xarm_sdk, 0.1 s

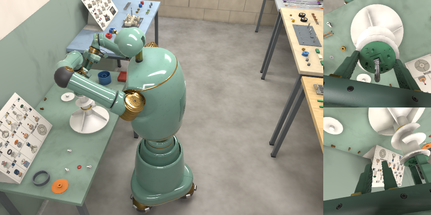R 496 -144 1009, 37 53 -76, -82 57 0, 20. L 463 2 982, 0 0 -100, 57 82 0, 71. Base. Camera -220 1118 1992, 13 -72 -69, -98 -19 0
right.set_servo_cartesian([495.8, -144.1, 1009.2, 179.9, 40.2, -124.7])
right.set_gripper_position(158)
left.set_servo_cartesian([462.6, 1.5, 982.4, 180.0, 0.1, 145.5])
left.set_gripper_position(548)
base.move(0.0, 0.0, 0.0)

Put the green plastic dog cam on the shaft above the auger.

right.set_servo_cartesian([495.7, -144.0, 1009.3, 179.9, 40.2, -124.7])
left.set_servo_cartesian([463.2, 1.4, 978.8, 180.0, 0.0, 145.6])
left.set_gripper_position(503)
base.move(0.1, 0.0, 0.0)
